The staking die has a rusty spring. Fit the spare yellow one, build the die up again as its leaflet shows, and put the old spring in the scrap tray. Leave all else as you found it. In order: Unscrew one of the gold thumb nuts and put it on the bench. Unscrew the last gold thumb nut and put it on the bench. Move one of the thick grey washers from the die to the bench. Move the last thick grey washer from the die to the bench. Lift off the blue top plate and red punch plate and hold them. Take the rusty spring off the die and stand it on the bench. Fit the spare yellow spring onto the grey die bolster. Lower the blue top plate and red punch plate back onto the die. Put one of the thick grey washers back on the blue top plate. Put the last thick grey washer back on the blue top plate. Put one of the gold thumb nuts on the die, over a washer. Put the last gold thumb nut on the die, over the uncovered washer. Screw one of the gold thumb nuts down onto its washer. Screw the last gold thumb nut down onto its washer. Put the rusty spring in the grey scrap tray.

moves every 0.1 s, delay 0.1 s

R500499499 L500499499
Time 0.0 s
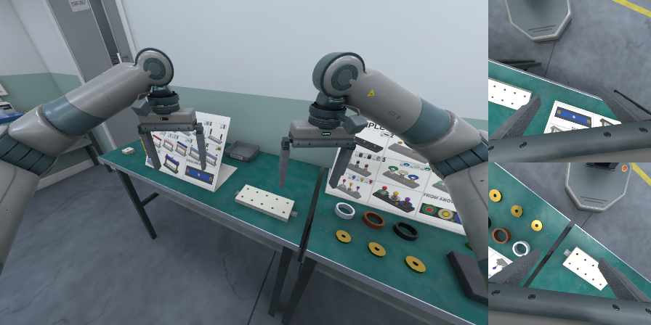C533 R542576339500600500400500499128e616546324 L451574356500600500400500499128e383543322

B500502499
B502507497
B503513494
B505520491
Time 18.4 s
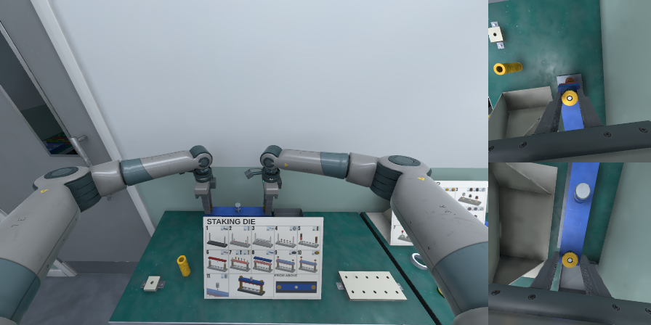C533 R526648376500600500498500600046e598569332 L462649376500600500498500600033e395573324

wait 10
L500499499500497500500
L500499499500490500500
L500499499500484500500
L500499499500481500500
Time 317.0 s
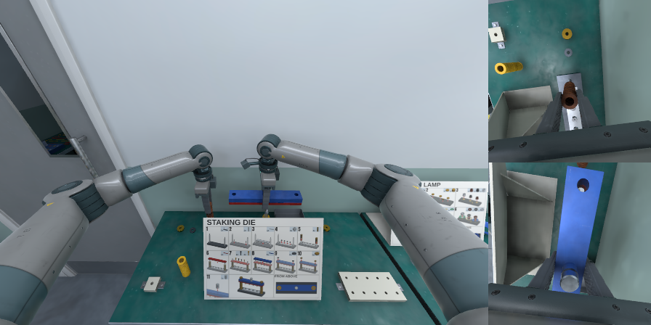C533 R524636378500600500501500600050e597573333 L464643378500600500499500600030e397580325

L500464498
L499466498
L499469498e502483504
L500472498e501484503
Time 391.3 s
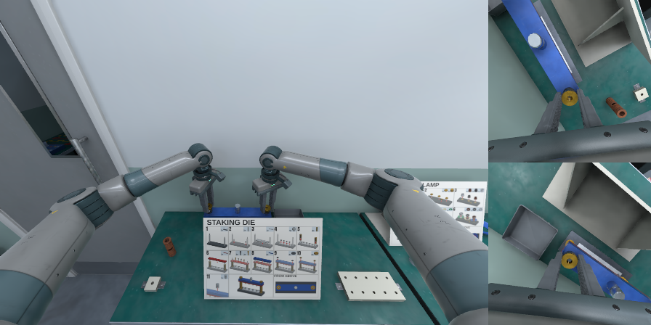C533 R526649376501600500411501454033e597578331 L462646376500600500466500406033e397589322

R497502500500502501500
R496502500501499501500
R496502500501496501500
R497502500
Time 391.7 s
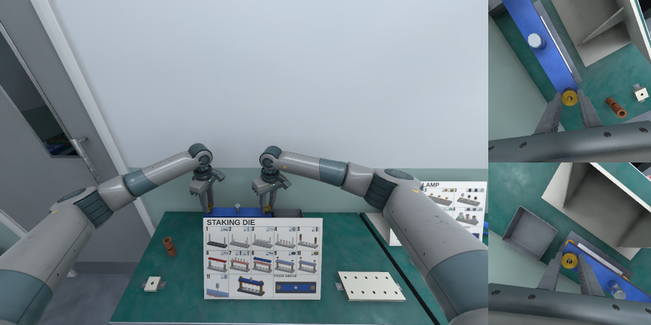C533 R526649376501600500411501455033e597578331 L462646376500600500466500406033e397589322

R498502499500499501500
R499502499500501501500
R501502498
hold
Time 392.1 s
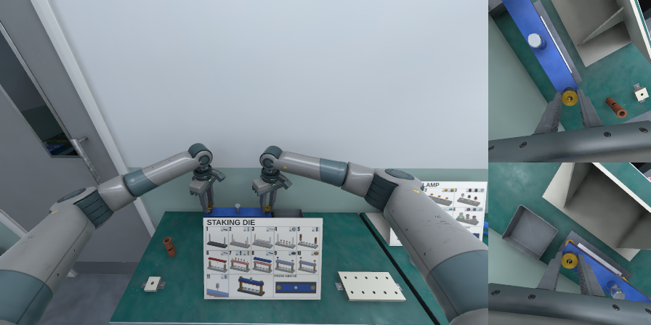C533 R526649376501600500411501454033e597578331 L462646376500600500465500406033e397589321

R502502497
R502502497
R503502497500500500500
R502502497500501500500
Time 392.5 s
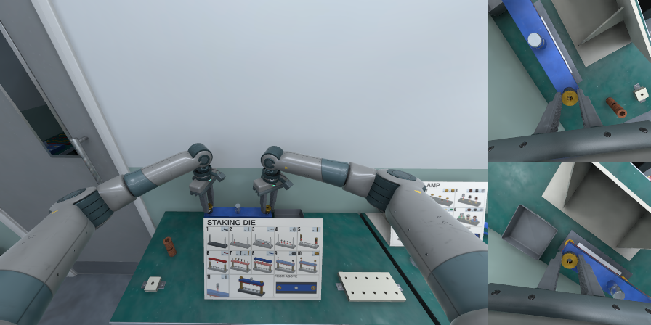C533 R526649376500600500411500454033e598578330 L462646375500600500465500406033e397589321

R502503497500503500500
hold
R503503497499499499500
R504503497499497499500
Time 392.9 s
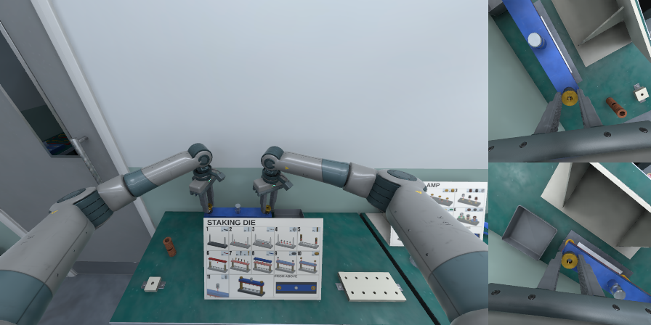C533 R526649376500600501410500456033e599579330 L462646375500600500466500406033e397589321

R503503496
R503503496499500499500
R504503495499503499500
R503503495
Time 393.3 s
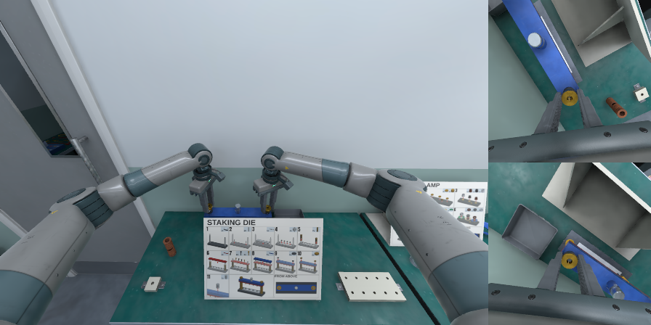C533 R526649376500600501411500455033e599578330 L462646375500600500465500406033e397589321

R503503495499501499500
R502503495499498499500
R502503495499497499500
hold
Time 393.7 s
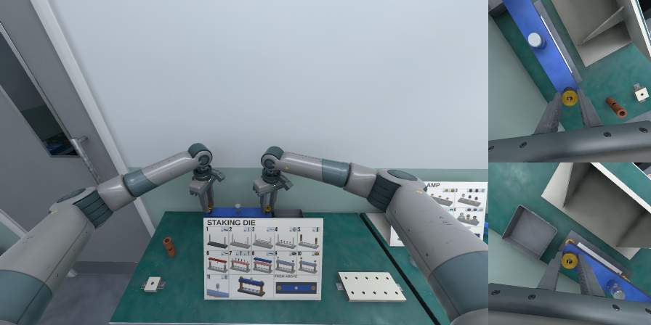C533 R526649375500600501411501454033e599578330 L462646375500600500466500406033e397589321

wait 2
R502503495499501500500
L501500498
R502503496
R502502496499501499500 L501501498
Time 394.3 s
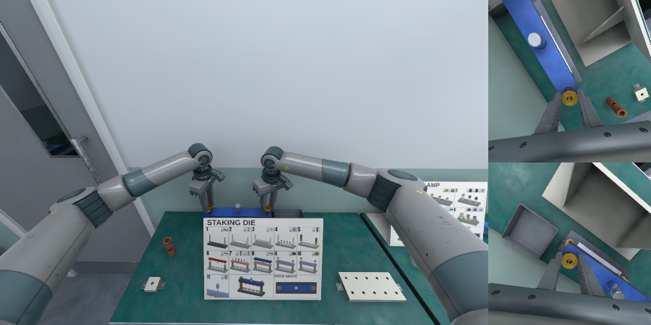C533 R526649375500600501411501454033e599578330 L462646375500600500466500406033e397589321

hold
R502502497
L500501498
R502503497
hold
R502502497
L500502498
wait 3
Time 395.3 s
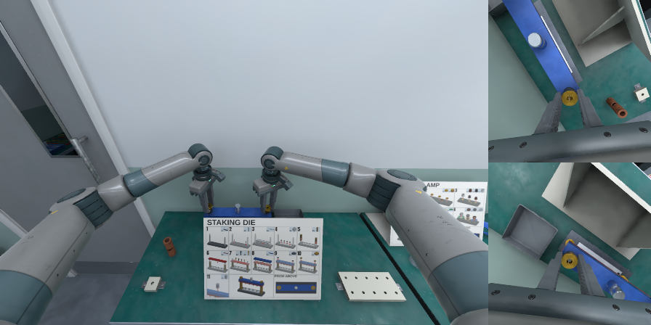C533 R526649376500600501411501455033e599578330 L462646375500600500466500406033e397589321

L500501498
hold
L500500499
hold
L500501499
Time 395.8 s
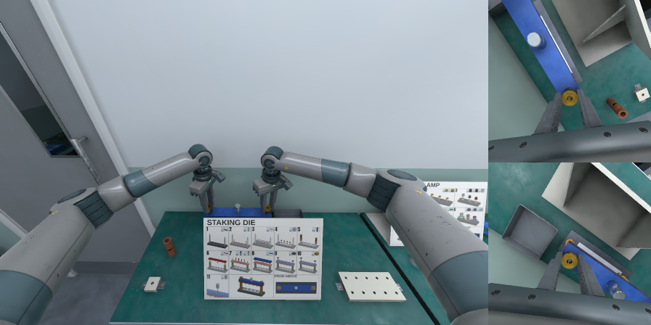C533 R526649375500600501411501455033e599578330 L462647375500600500465500406033e397589321

L500502499
L500502499
L500502499
L500502499
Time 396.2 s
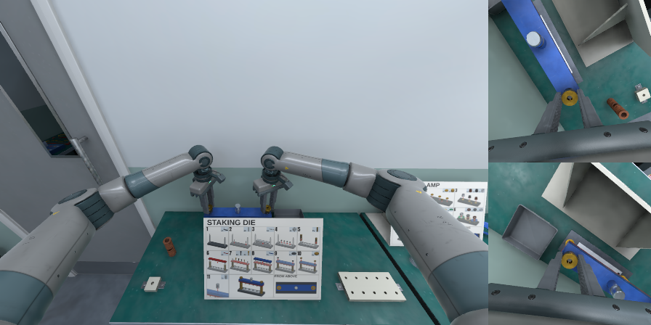C533 R526649376500600501411501455033e599578330 L462648376500600500465500406033e397590321

hold
hold
hold
hold
hold
hold
L500501499
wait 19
L500501499500502500500
L500501499500508500500
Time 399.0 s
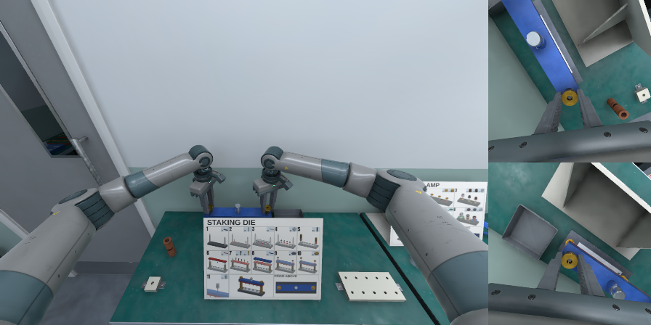C533 R526649376500600501411501455033e599579330 L462648376500600500465500406033e397590321

L500501499500513500500
L500501499500517500500
L500501499500519500500
L500501499500519500500
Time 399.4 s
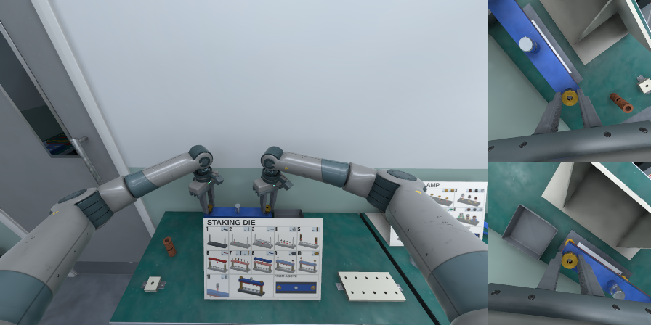C533 R526649376500600501411501455033e599579330 L462648376500600500451500413033e397590321

L500501499500519500500
L500501499500519500500
L500501499500519500500
L500501499500519500500
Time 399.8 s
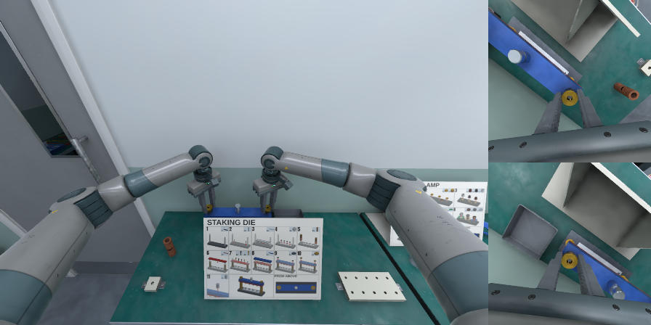C533 R526649376500600501411501455033e599579330 L462648376500600500432500426033e397589321

L500501499500520500500
L500501499500520500500
L500501500500519500500
L500501500500519500500
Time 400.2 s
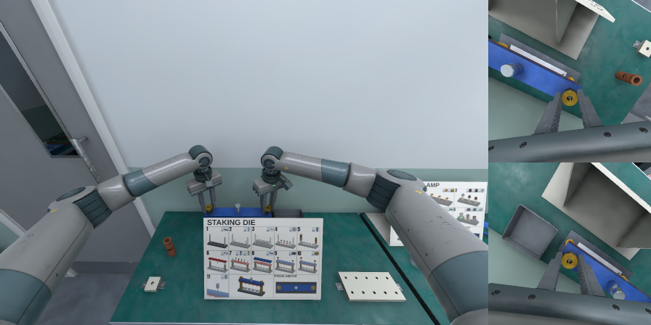C533 R526649376500600501411501455033e599579330 L462648376500600500417500444033e397588321

L500501500500519500500
L500501499500519500500
L500501499500519500500
L500501499500519500500
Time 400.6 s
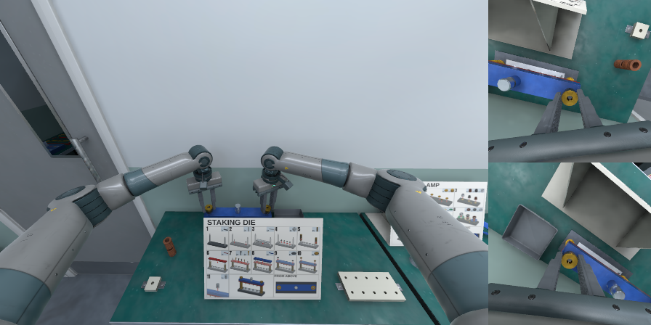C533 R526649376500600501411501455033e599579330 L462648376500600500407500464033e396587322

L500501499500518500500
hold
hold
hold
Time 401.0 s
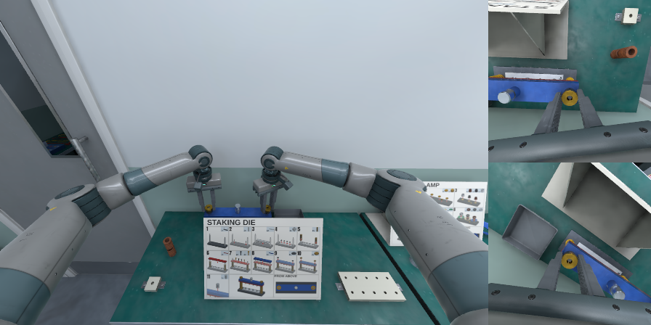C533 R526649376500600501411501455033e599579330 L462648376500600499402500482033e396587322

L500501499501501500500
hold
hold
hold
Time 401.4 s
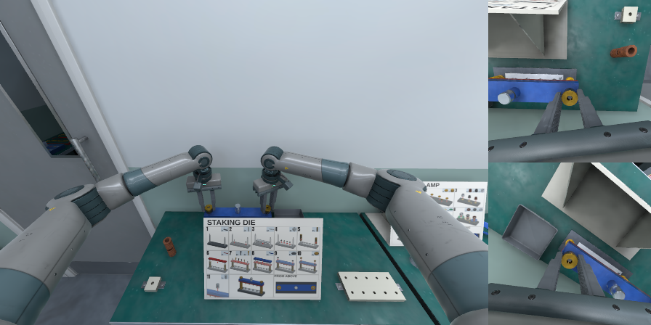C533 R526649376500600501411501455033e599579330 L462648376500600500402500483033e396587322

L500501499500505500500
L500501499500519500500
L500501499500533500500
L500501499500543500500
L500501499500546500500
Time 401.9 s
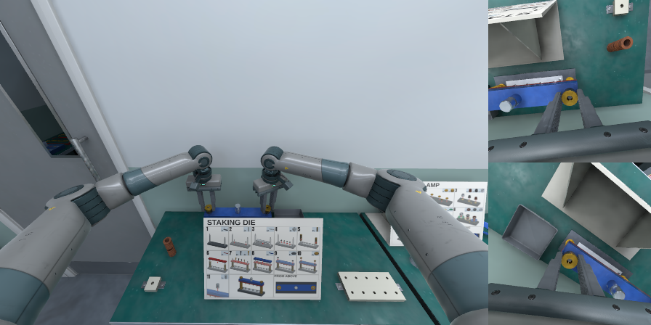C533 R526649376500600501411501455033e599579330 L462648376500600500400500501033e396586322

L500501499500547500500
L500501499500547500500
L500501499500547500500
L500501499500546500500
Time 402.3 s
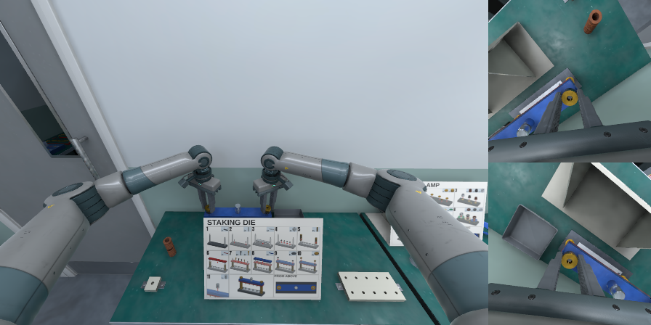C533 R526649376500600501411501455033e599579330 L462648376500600500416500555033e395584322

L500501500500546500500
L500501500500547500500
L500501500500547500500
L500501499500547500500
